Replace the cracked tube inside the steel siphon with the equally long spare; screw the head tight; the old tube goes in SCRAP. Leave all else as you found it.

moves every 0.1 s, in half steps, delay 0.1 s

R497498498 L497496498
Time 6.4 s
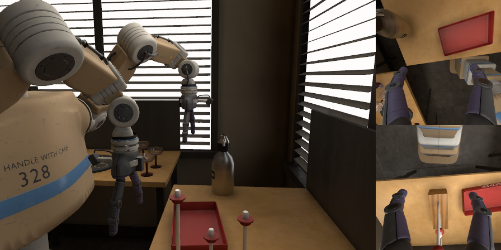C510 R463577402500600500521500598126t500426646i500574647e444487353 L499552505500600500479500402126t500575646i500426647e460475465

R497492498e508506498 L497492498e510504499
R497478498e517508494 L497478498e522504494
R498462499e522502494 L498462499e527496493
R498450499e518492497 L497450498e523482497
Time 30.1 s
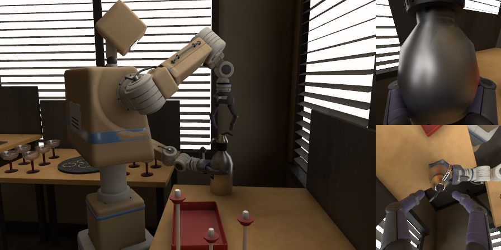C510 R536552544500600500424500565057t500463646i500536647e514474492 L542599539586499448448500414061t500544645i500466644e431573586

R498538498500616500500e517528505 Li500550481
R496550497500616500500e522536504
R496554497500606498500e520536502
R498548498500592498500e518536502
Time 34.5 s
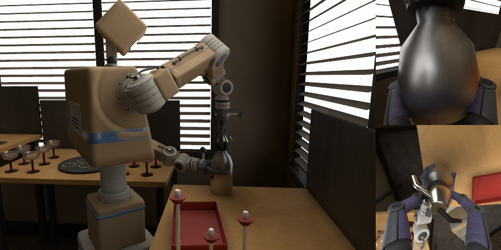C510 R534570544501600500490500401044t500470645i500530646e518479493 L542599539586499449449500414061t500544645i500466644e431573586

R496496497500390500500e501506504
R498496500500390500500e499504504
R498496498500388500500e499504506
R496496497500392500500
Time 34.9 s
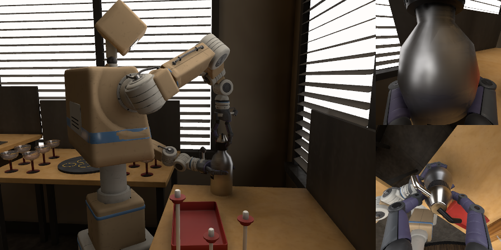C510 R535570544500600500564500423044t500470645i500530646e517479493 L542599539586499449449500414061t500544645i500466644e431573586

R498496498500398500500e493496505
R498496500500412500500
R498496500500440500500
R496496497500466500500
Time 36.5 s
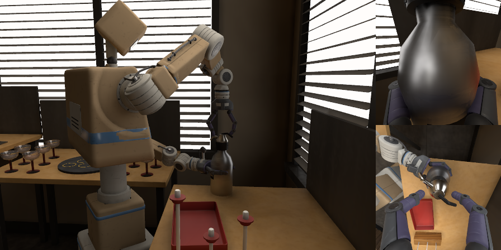C510 R534557544501600500600499494057t500463645i500536646e512470491 L542599539586499448448500414061t500544645i500466644e431573586

R498480498500596500500
R498498500500608500500
R498500500500612500500
R498498498500614500500
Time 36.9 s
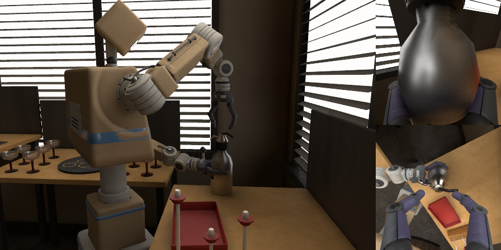C510 R534551544500600500579500438057t500463646i500537647e512471491 L542599539586499448448500414061t500544645i500466644e431573586

R499498496500612500500e507514507
R496498497500612500500
R496498497500616498500e499504506
R496498497500612500500e495498505
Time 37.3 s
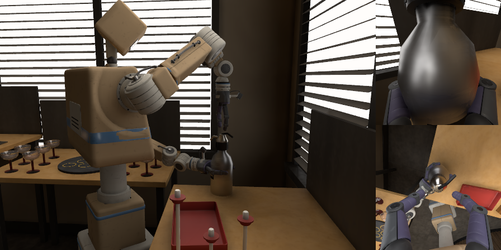C510 R534551544500600500506500400057t500463646i500537647e514474492 L542599539586499448448500414061t500544645i500466644e431573586

R496498497500614500500e497500505
R498498498500614500500e499504506
R498498498500614500500e499506506
R496498497500614500500e499504504
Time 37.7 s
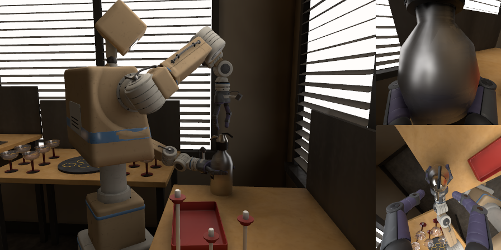C510 R534551544500600500431500428057t500463646i500537647e514473492 L542599539586499448448500414061t500544645i500466644e431573586

R496498497500614498500e499504504
R498498498500614498500e499504504
R496498497500612500500e497502504
R496498497502612500500e497500504
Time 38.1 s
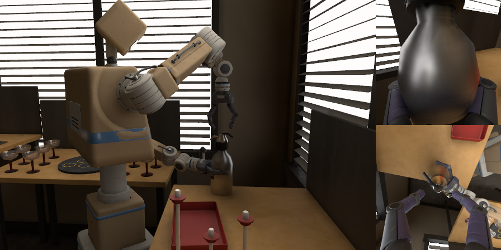C510 R534551544501600500400501504057t500463646i500537647e514473492 L542599539586499448448500414061t500544645i500466644e431573586

R496498497502614500500e499502504
R498498498500614500500e496504507
R498502498500608500500
R498524498500590500500e510516502
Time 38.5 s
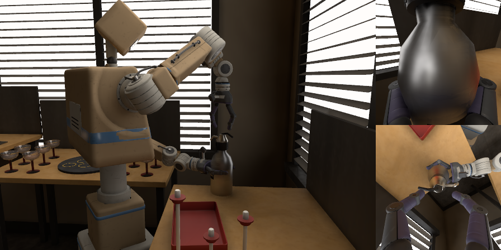C510 R534551544500600499436501577057t500463646i500537647e514473492 L542599539586499448448500414061t500544645i500466644e431573586

R498550498500566500500
R496564497500536500500
R496570497
R498554498
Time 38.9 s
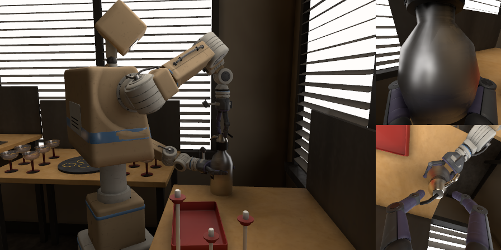C510 R534561544500600499481501598057t500463646i500537647e517479493 L542599539586499448448500414061t500544645i500466644e431573586

R498536498
R498516498
hold
hold
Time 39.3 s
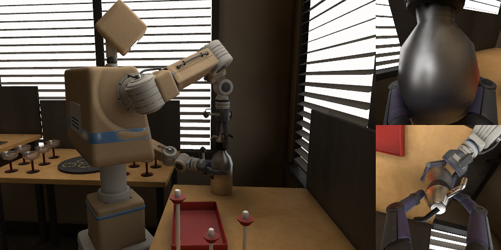C510 R535570544500600499481501598057t500463646i500537647e520484493 L542599539586499448448500414061t500544645i500466644e431573586

hold
Rt500505500i500495500
hold
Rt500505500i500495500
Rt500505500i500495500
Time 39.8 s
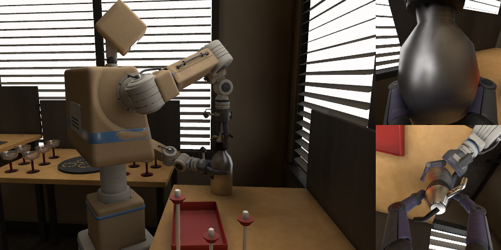C510 R535569544500600499481501598050t500467646i500533647e520484493 L542599539586499448448500414061t500544645i500466644e431573586

Rt500501500i500499500
Rt500517495i500476493
Rt500533486i500455479
Rt500542478i500444465
R496496499500490500500t500539481i500447469
R496496499500470500500t500538482i500448470
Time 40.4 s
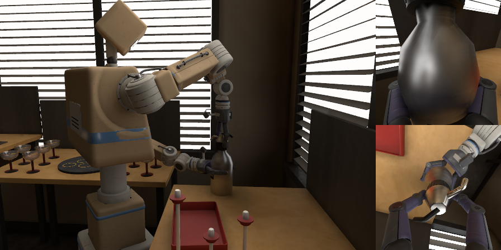C510 R535570544500600499481501598043t500471645i500530646e520484493 L542599539585499448448500415061t500544645i500466644e431573586

R496494499500442500500t500536484i500449473
R496494499500418500500t500535485i500450474
R496494499500400500500e485480503
R496494499500394500500t500534485i500451475
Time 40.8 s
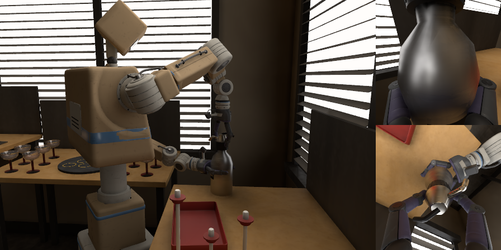C510 R535570544500600499445501584043t500471645i500530646e519482493 L542599539586499448448500414061t500544645i500466644e431573586

R496496499500392500500e489490504
R496494499500392500500t500534486i500452476e495498503
R496494497500390500500t500533486e499502504
R496496499500392500500i500453476e499502504
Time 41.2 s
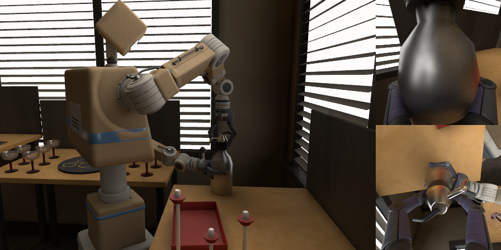C510 R535570544500600500402500520043t500471645i500530646e517479493 L542599539586499448448500414061t500544645i500466644e431573586

R496496499500390500500e497502504
R496494497500392500500e497502504
R496494497500392500500e499504504
R496494497500392500500e499502504
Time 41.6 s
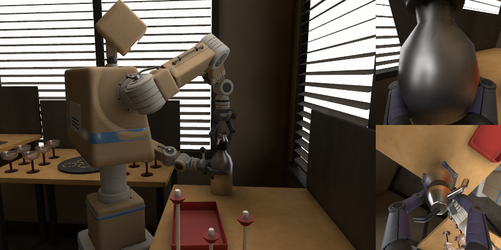C510 R535569544500600500417500445043t500471645i500530646e517479493 L542599539586499449449500414061t500544645i500466644e430573586

R496494497500392500500e499502504
R498496498500390498500e497500504
R498498498500394500500e499504504
R498496498500398500500t500534486i500452476
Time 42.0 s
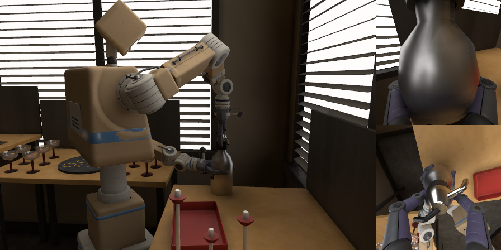C510 R534569544500600500481500402043t500471645i500531646e517479493 L542599539586499448448500414061t500544645i500466644e431573586

R498496498500418500500e499504504
R496496497500442500500
R498494498500468500500e502506502
R498490500
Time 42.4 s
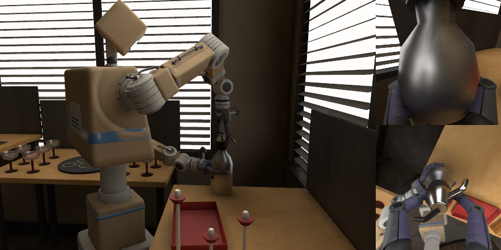C510 R534569544500600500541500409043t500471645i500531646e517478493 L542599539586499448448500414061t500544645i500466644e431573586

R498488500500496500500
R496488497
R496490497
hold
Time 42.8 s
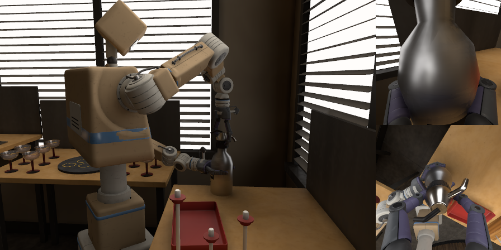C510 R534568544500600500547500412042t500472645i500530646e517478492 L542599539586499448448500414061t500544645i500466644e431573586

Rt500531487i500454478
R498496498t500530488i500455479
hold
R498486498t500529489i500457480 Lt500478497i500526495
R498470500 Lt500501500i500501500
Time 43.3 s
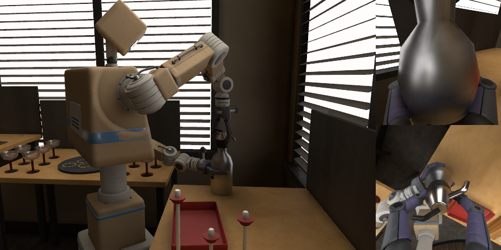C510 R534567544500600500546500411042t500472645i500530646e517478492 L542599539586499448448500414061t500544645i500466644e431573586

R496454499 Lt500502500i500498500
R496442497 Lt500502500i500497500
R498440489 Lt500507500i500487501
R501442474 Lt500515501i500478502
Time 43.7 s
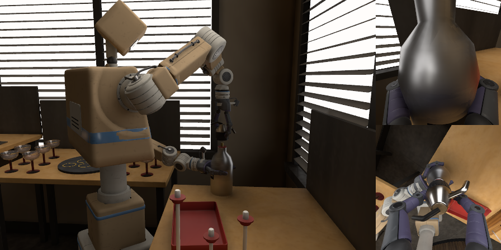C510 R534557544500600500546500411042t500472645i500530646e514473491 L542599539586499448448500414072t500550644i500462644e431573586

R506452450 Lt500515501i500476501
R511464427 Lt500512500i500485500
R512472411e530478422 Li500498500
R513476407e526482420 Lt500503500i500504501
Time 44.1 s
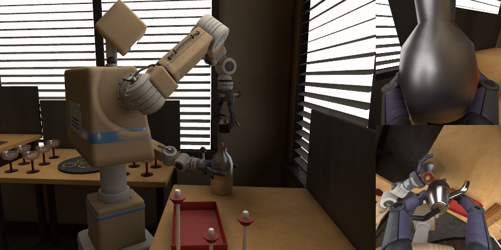C510 R536549532500600500546500411042t500472645i500530646e515466482 L542599539586499448448500414112t500567645i500439646e431573586

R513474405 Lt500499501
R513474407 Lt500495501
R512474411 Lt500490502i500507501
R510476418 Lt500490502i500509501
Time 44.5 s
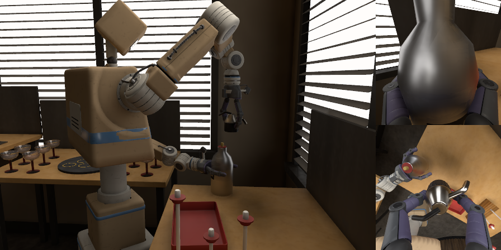C510 R540544512500600500546500411042t500472645i500530646e519461462 L542599539586499448448500414106t500565646i500443647e431573586

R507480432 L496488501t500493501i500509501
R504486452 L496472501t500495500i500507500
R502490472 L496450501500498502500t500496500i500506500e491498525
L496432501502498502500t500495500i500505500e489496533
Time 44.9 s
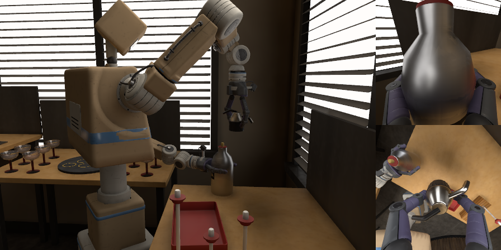C510 R542541499500600500546500411042t500472645i500530646e519459449 L542595539586500449449500414088t500556647i500452647e430573587

L493420503502498502500t500494500i500506500e489494533
L489416504502498502500t500503499i500489499e490494529
L480424510502496502500e484496529
L464440519502494502500e473500533
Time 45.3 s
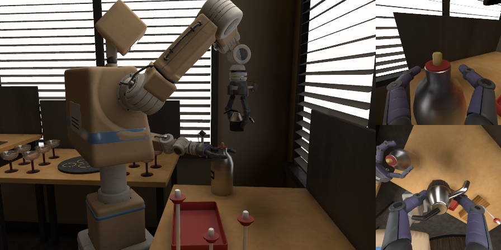C510 R542540499500600500546500411042t500472645i500530646e519459448 L541579540587503450450500413086t500554647i500451647e427573594

L450452527502494502500
L445464530503494505500
L450474527
L461482521502496502500
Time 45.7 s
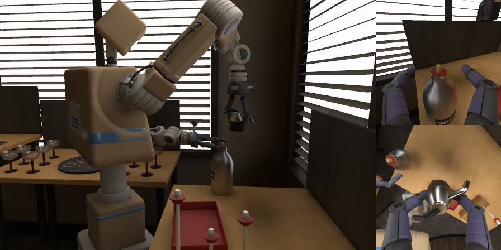C510 R542540499500600500546500411042t500472645i500530646e519459448 L531570545589507455454500411097t500557646i500443647e419573601

L480488510
L489494504
L496498499
hold
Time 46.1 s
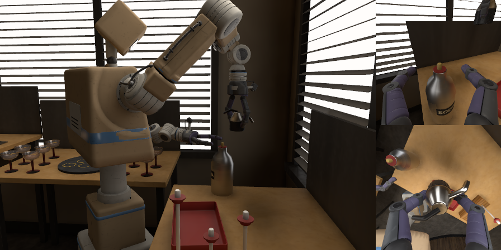C510 R542540499500600500546500411042t500472645i500530646e519459448 L527569548589508456456500410097t500557646i500443646e414573604

hold
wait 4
L505498495t500492500i500506500
L515502489t500485500i500512500
L519504485t500487500i500512500
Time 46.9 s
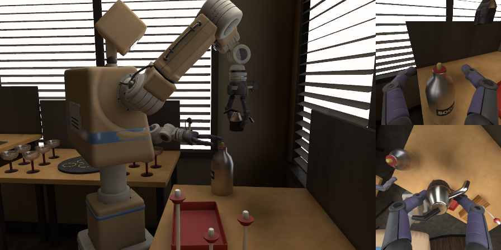C510 R542540499500600500546499411042t500472645i500530646e519459448 L528569547589507456455500410095t500556646i500444646e415573604

L519502485t500493500i500512500
L519502487i500512500
L515502489t500498500i500512500
L507500495t500496500i500512500
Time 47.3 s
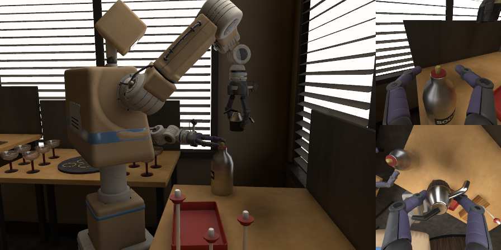C510 R542540499500600500546499411042t500472645i500530646e519459448 L532570544589507455455500411068t500543646i500459646e419573600

Lt500489500i500512500
L498496500t500488500i500512500
Lt500488500i500505500
Lt500495500i500505500
